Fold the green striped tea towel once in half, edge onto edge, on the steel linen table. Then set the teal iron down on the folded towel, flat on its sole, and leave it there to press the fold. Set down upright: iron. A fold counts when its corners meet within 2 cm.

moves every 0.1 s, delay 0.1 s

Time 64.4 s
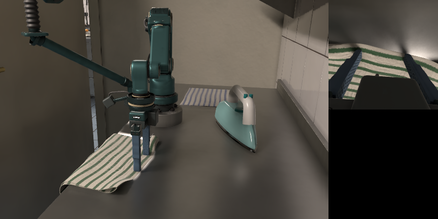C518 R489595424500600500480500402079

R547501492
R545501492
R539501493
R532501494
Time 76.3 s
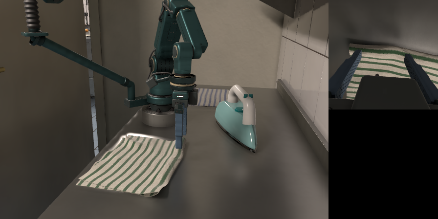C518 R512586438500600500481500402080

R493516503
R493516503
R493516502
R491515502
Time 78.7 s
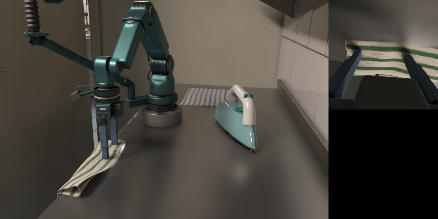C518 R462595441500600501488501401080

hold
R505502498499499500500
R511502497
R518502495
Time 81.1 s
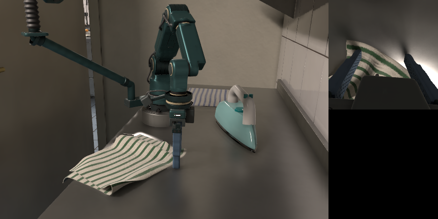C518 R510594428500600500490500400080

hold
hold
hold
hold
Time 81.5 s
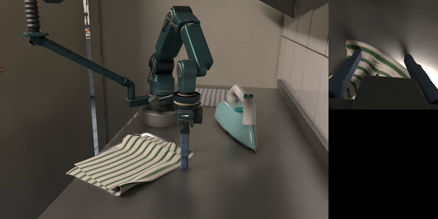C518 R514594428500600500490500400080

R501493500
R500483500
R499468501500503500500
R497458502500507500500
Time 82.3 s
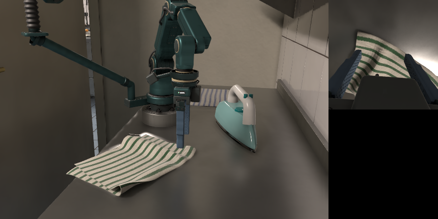C518 R511579430501600500472500404080

R488485509501524500500
R489486509501524500497
R489485510501525500500
R488486510500525500500
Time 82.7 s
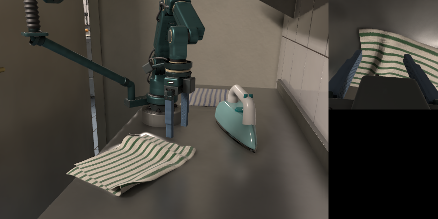C518 R508574433501600500447500415077

R488485510500525500500
R488486510500524501500
R489486509500524501500
R489486509500524500500
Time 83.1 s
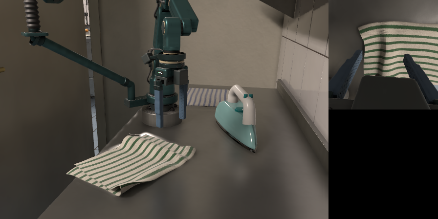C518 R504570435500600500428500431077

R489485509500525500500
R488485510501525500497
R488485510501525500500
R488486509501524500500
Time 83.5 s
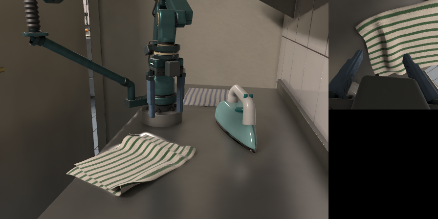C518 R501565438500600500411500453074

R488486509500524500500
R489486509500524500500
R489485510500524500500
R489485510500525500497
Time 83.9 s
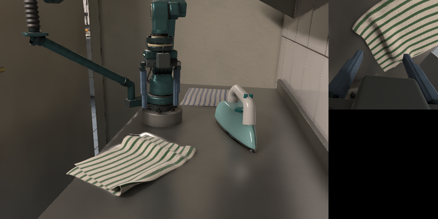C518 R497561441500600500402500479074

R488485509500525500500
R488486509500525500500
R488486509501524500500
R488486510501524500500
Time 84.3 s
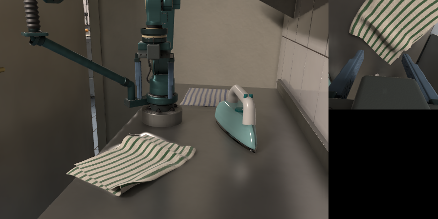C518 R493555445501600499401501511071

R489485510501524500500
R489486509500524501500
R490487508500522501500
R491489507500518500500
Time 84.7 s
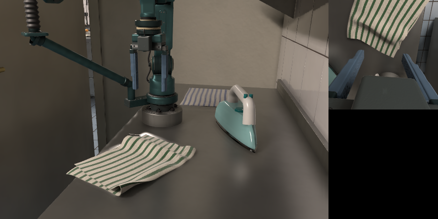C518 R489551448500600500407500536071

R494493505500512500500
hold
hold
hold
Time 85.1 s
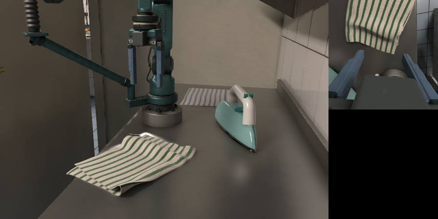C518 R488549449500600500411500546071

hold
R501505495500495500500
R503510489500489500500
R505515483500483500500
R506518479500480500500
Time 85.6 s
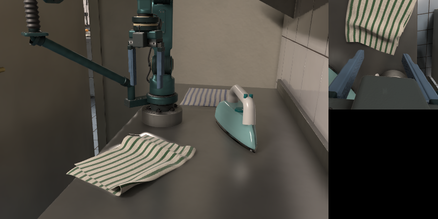C518 R488550448500600500409500542071

R506520477500478500500
R507521476500477500503
R507521476500477500500
R507521476500477500500
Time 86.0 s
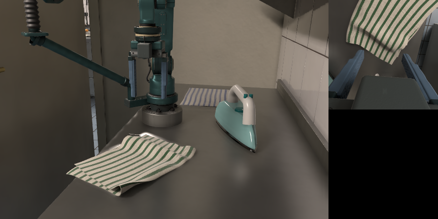C518 R490556441500600500402500520071

R506521476499477500500
R506521476499477500505
R506521477499477500500
R507521476500477500500
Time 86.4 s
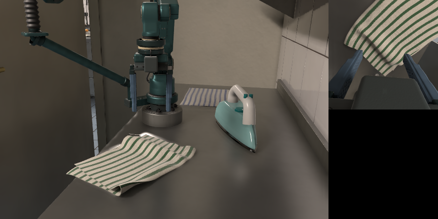C518 R492563433500600500400500494076

R507522477500476500500
R507522476500476500500
R507521476499477500500
R506521476499477500500
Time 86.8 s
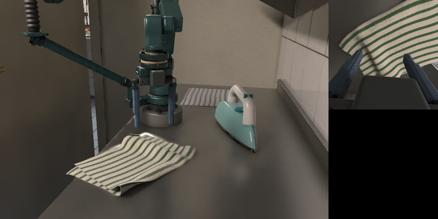C518 R494571425500600501406500465076

R506521476499477499500
R506521476500477499503
R507521477500477500500
R507521477500477500500
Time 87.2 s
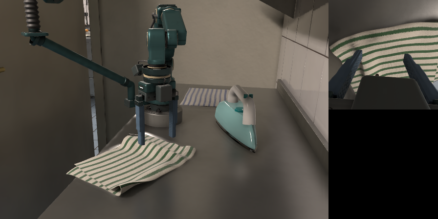C518 R496577418500600500417500445079

R506519479499480500500
R505515482499483500500
R503510489499489500500
hold
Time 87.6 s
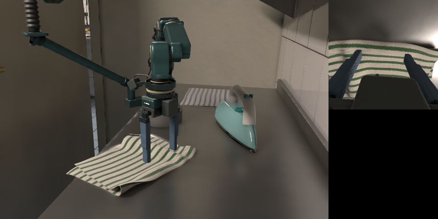C518 R498583411500600500432500427079

hold
R500500499
hold
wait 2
R497505499
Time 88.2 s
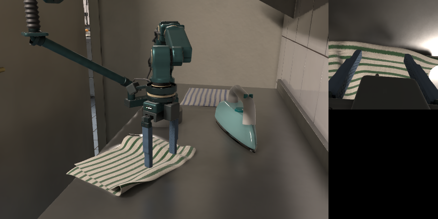C518 R498585409500600500436500423079

R494510499
R491515500
R491516501
R491516503
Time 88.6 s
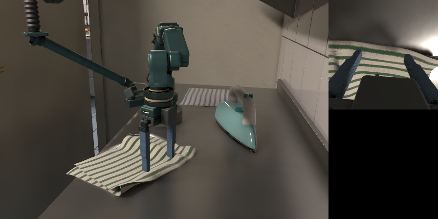C518 R496588409500600500436500423079

R491516504
R492516506
R492516506501499500500
R494511506501496500500
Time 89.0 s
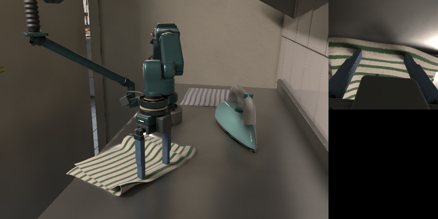C518 R494593411500600500436500423079

R495506505500493500500
R496503506500488500500
R496502507500484500500
R496502508501482500500
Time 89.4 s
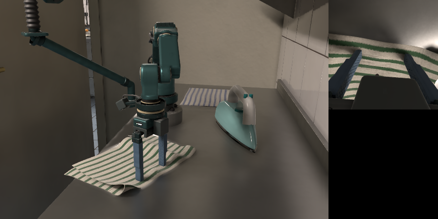C518 R492595412500600500443500418079

R495502509500481500500
R492502510500480500500
R487502512500480500500
R478502515501482500500
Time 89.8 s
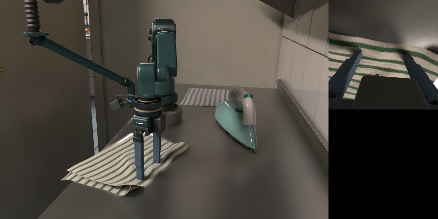C518 R490595415501600500461500408079

R470502517501485500500
R464502518501488500500
R461503517500491500500
R459503516
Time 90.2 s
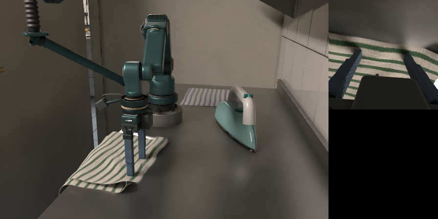C518 R481595420501600500477500403079

R459503515
R458503514
R459503514
R464503512
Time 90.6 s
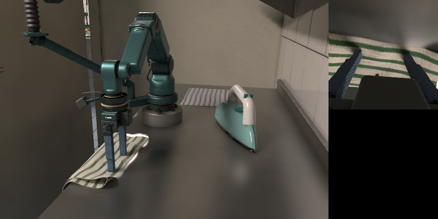C518 R466595425501600500480500402079

R470503510
R480503506
hold
hold
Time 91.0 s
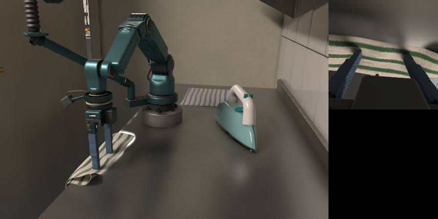C518 R459595427501600500480500402079

hold
hold
hold
hold
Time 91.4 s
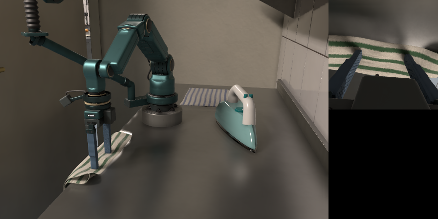C518 R459595428501600500480500402079

R505503499
R511503497
R517503495
R522503493
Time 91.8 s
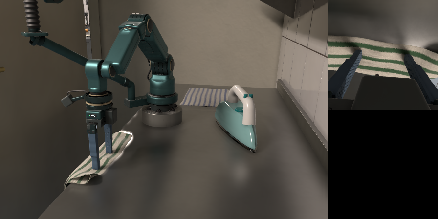C518 R461595427500600500480500402079

R525503492
R528503491
R528502490
R528502490
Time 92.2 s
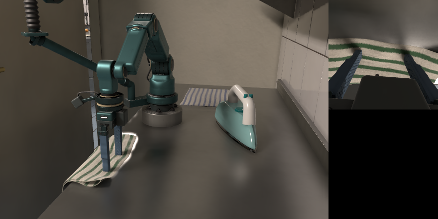C518 R469595424500600500480500402079

R526503491
R523503492
R516502495
hold
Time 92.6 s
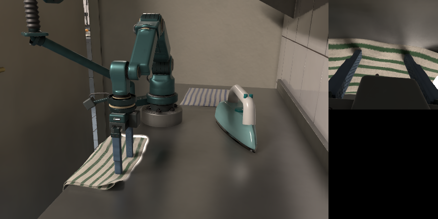C518 R475595421500600500480500402079

hold
hold
R502503500
hold
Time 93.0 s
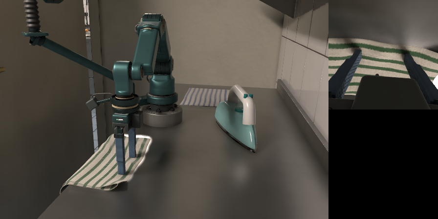C518 R476595421500600500480500402079

hold
hold
hold
hold
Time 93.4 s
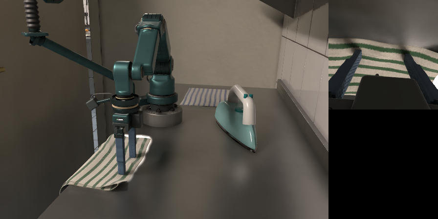C518 R476595421500600500480500402079

hold
hold
hold
hold
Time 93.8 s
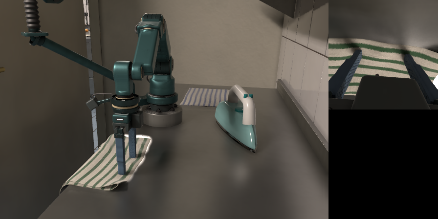C518 R477595421500600500480500402079

hold
hold
hold
hold
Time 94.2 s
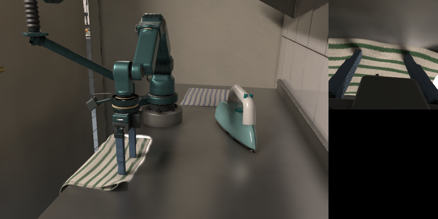C518 R477595421500600500480500402079

hold
hold
R507502498
R513502495
R522502492
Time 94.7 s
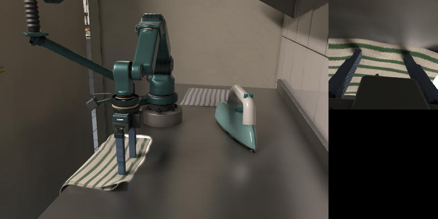C518 R477595421500600500480500402079

R527502490
R530502489
R531502488
R532502488
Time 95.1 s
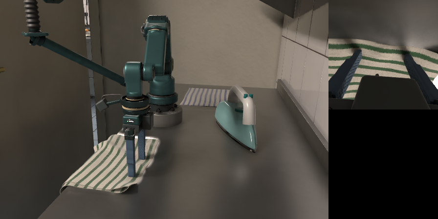C518 R485595417500600500480500402079

R533502488
R533502489
R533502489
R533502490
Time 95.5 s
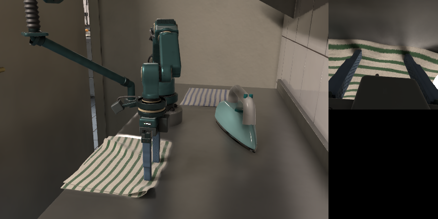C518 R495595414500600500480500402079

R533502491
R531502493
R527502494
R519502496
